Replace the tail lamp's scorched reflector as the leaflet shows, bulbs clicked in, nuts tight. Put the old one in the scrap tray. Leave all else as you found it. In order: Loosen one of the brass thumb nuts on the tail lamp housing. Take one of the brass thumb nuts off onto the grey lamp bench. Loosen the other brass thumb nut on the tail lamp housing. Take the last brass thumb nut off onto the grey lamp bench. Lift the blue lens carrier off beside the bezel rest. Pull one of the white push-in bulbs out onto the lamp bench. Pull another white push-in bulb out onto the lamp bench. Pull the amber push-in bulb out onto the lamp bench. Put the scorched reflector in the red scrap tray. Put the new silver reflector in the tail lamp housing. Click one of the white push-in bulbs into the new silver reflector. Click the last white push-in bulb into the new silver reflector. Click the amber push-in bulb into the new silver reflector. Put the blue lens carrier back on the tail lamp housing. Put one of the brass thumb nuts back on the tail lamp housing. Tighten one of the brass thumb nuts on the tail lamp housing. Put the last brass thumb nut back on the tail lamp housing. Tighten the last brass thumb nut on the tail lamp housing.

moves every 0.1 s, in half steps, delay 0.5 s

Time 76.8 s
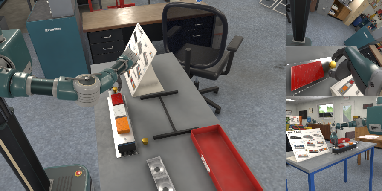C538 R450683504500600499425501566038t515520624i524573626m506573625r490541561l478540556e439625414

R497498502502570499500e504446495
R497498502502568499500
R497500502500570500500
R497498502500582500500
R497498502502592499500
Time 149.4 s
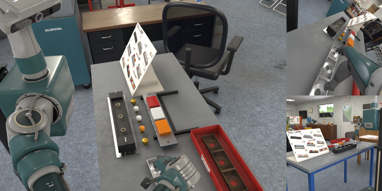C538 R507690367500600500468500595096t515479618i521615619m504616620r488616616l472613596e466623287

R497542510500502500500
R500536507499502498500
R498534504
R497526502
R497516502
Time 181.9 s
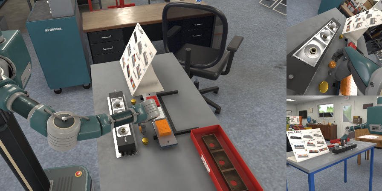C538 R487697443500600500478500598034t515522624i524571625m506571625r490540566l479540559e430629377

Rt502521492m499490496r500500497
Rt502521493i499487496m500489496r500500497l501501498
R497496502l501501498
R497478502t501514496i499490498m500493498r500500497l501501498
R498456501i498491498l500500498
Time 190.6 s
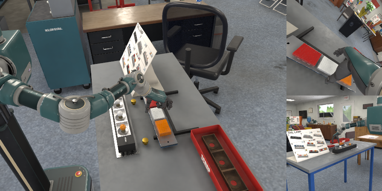C538 R505687464499600500597501523092t515493625i524600626m507600625r490541566l479539559e436623389

R497542502e500516510
R498534501
R498520501
hold
R497500502
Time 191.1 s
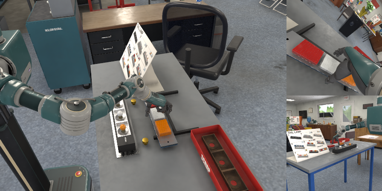C538 R505696464500600500597500523092t515493625i524600626m507600625r490541566l479539559e436628391

Rt500502500i500498500m500497500
Rt500508500i500492500m500492500
Rt500511500i500489500m500488500
Rt500510500i500490500m500488500
Rt500509500i500492500m500495500
Rt500502500i499500500m500499500
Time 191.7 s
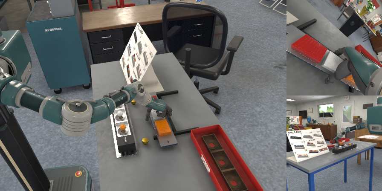C538 R505701464500600500597500523089t515495625i524599626m507599625r490541566l479539559e436629392

Rt500510500i499497500m500496499r500500498l500500499
Rt501517500i499493500m500492499r500500497l500500497
Rt501519500i500492500m500490499
Rt501520499i500490500m500489499r500500497
Rr500500497l501501498
Rl501501498
R497496502m499489499r500500497l501501498
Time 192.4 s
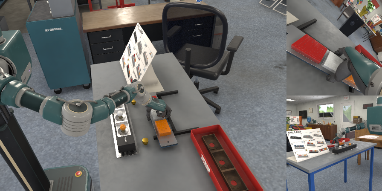C538 R505701464500600500597500523072t515503625i523591626m507591625r490541565l479539559e436630392

R497482502l500500498
R498464501
R498438501r500501497l500500498
R496422501
R490412500e504456485
R477416499r499501499l500501499e501456480
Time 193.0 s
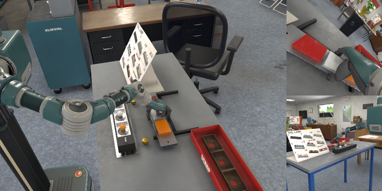C538 R505700464500600500597500523071t515504625i524590625m506590625r490541560l479540554e436629392

R449436494e493470469
R421460492e485484457
R404482489e481492455
R403490487e478498454
R414496489e481502467
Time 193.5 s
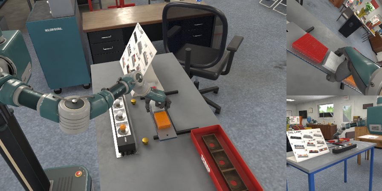C538 R504683464500600500597500523071t515504625i524590625m506590625r490542557l479541552e436621388

R432498494e487502478
R460500499e492498486
hold
hold
hold
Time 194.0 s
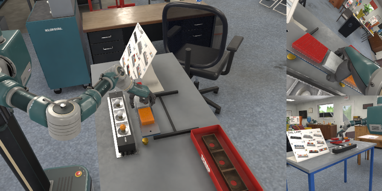C538 R481677460501600500597500523071t515504625i524590625m506590625r490542557l478541551e431619376

hold
R475498503498500494500
R452500504498502487500
R429504506496500481500t499519499m500489499r500501499
R421504506497500478500
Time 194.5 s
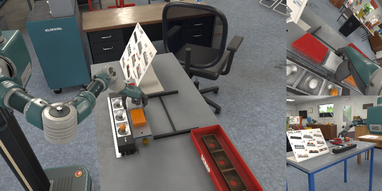C538 R478677460500600500597500523071t515504625i524590625m506590625r490542557l478541551e431618375

R423508508497500478500
R431514507498500480500e497524507
R456526507e499522508
R481534504e497520507
R496530501e497516502
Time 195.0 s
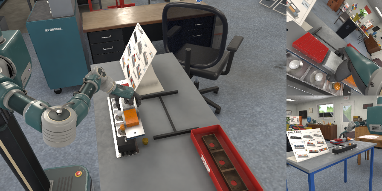C538 R467678461511599498597489523071t515504624i524589625m506590625r490543556l478541551e429622374

R498518501t501520499m500490499e498506501
R497508502
R497504502
R500502503
R502500503
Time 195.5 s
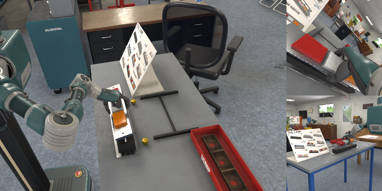C538 R458685461520598497595481523071t514504624i524589625m506589625r490543556l478541551e429627375

R504498502
R504498502
R504498502
R502498503498500501500
R502500503497500510500
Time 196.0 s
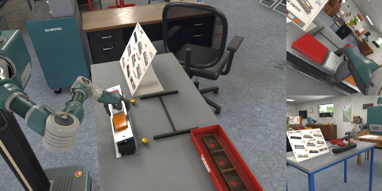C538 R458686461520598497596481523071t515504624i524589625m506590625r490543556l478541551e429628375

R502500503495500521500
R504500502492500527500
R502500503493500529500
hold
hold
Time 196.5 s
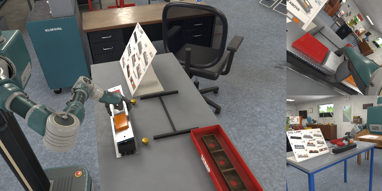C538 R460687462518598496596484523071t515503624i524589625m506589625r490543556l478541551e429628376

R497498502500500500500
R498498501
hold
R497498502
R493500505
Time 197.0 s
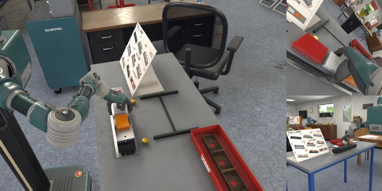C538 R460687462501600492597501523071t515503624i524589625m506589625r490543556l478541551e431625377

R492500503
R493502500
R494500499
R498502497
R499500498
R501502502
R499500506
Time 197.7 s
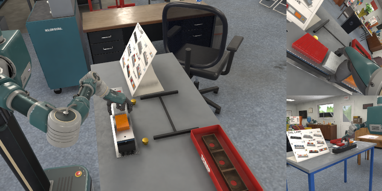C538 R459688462501600492597501523071t515504624i524589625m506589625r490543556l478541551e431625377

R498500504
R497498502
hold
R497498502
hold
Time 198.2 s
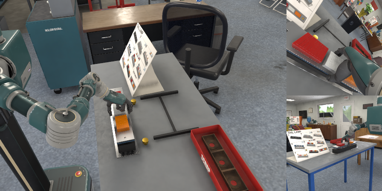C538 R459689461501600492597501523071t515504624i524589625m506590625r490543556l478541551e430626377

hold
R497500502t501520500
R495504503
R498506501
R500506500
R500506500
R497508502t501515500i499493500m500492499
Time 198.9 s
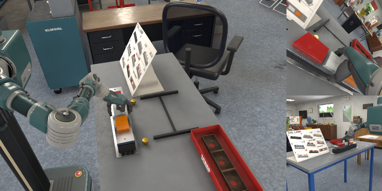C538 R459689462501600492597501523071t515504624i524589625m506590625r490543556l478541551e430626377

Rt500505500i500498500m500497500
Rt500499500i500501500m500501500
Rt500498500i500501500m500501500
Rt500498500i500501500m500502500
Rt500498500i500502500m500502500
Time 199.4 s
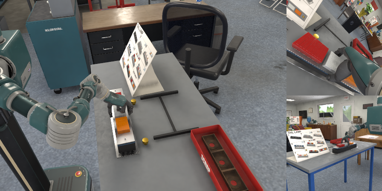C538 R460691461501600492597501523071t515504625i524590625m506590625r490543556l478541551e430627377

Rt500495500i500506500m500506500r500499501l500499501
Rt500494500i500508500m500507500r500499502l500499504
Rt500495500i500506500r500498506l500499503
Ri500502500r500499504l501499506
Rt500499500r500497504
Rr500498503l501499504
Rr500499503l500500502
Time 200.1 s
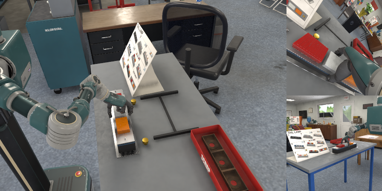C538 R459692462501600492597501523082t515498625i524596625m507595625r490542557l478541552e430628378

hold
hold
R498478501r500501501e503482498
R498456501r500501501e505470497
R498434501r500501501
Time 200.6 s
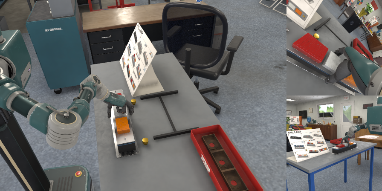C538 R459692462501600492597501523090t515494625i524600625m507599625r490539564l479539559e430628378

R497428502t500502500i500497500m500497500r500500501
R500434497498496501500t500508500i500491500m500492500r500500501
R506450491498488501500t500511500i500488500m500488500
R519474475500462503500t500510500i500488500m500488500
R531490461501436504500t500510500i500488500m500488500e453472426
R540500450501424504500t500510500i500494500m500489500e446472423
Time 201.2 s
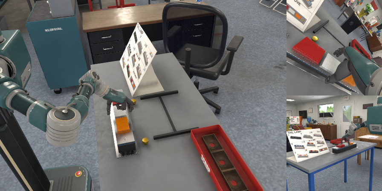C538 R459683462501600492597501523090t515494625i524599625m507599625r490540565l478539559e431621377

R540500450502424503500t500509500i500495500m500495500e452464436
R538502454504428502500t500499500i500499500m500499500e463468455
R536500458504432502500t500503499i500494499m500497499r500500499e475480471
R535500459502434503500t500501500i500497500m500498500r500501500e484500484
R535502459502436503500t500505500m500498500r500500499
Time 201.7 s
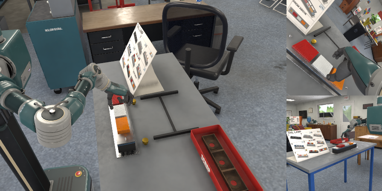C538 R464674456501600492586503551059t515509625i524582625m507583625r490540566l478539559e424614364

R535504459502434503500t500512499i500496500m500494499r500500498l501500498e506534508
R538504456502430503500t500501500i500501500m499500500r500500501l501500500e514548520
R540502452502422503500i500501500m500501500r500500501
R542500448502416503500
R540506450502414503500
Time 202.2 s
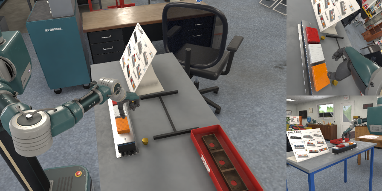C538 R474674444502600495542504591047t515515624i524577625m507577625r490540566l478539559e419611358

R536516458502422503500
R527534466501442502500
R517550476500464500500
R507556485497484500500
R500544497497494500500
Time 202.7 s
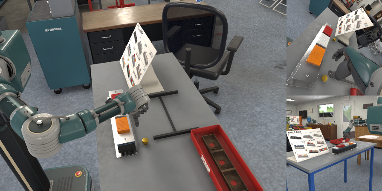C538 R484676432501600499479501598045t515517625i524577625m506577625r490540566l479539559e426619368

R497524502
hold
hold
R498498501
hold
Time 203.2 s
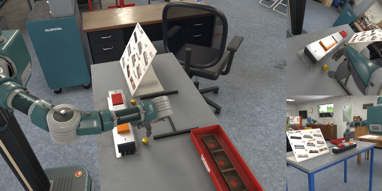C538 R490686425500600501446499584045t515517625i524577625m507577625r490540566l479539559e432625380

hold
R498510501
R500526503e505506514
R500538503
R501540502
R498538501
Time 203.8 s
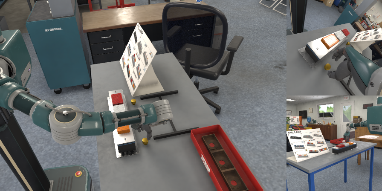C538 R490688425500600500445500584045t515517625i524577625m507577625r490540566l479539559e432625380

R497532502t500503500i500498500m500498500
R497518502t500508500i500492500m500493500
Rt500512500i500488500m500489500
Rt500512500i500488500m500489500
Rt500504499i500499500m500499500
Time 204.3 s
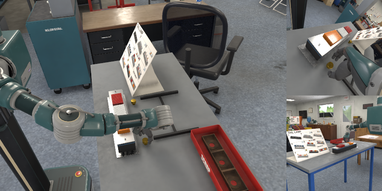C538 R491696425500600500446500584045t515517625i524577625m507577625r490540566l479539559e433628384

Rt501512496i499495498m500496498r500500498l500500499
Rt502525491i498489496m499491496r500500497l500500497
Rt503531487i498483494m499485494
Rt503528488r500500497
Rt503527489i498482494r500500497l501501498
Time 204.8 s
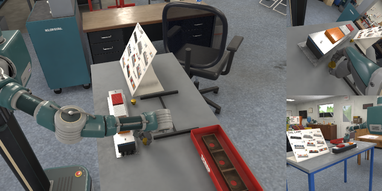C538 R491699426500600500446500584025t515527624i524567626m507567625r490540566l479539559e433630384

R496496501t502519493i498487496m500489496l501501498
R496480501r500500497l500501498
R498458501t503520493l500500498
R498432501m500490496r500501497l500500498
R497418502t503522492i497487496m500489496l500501498
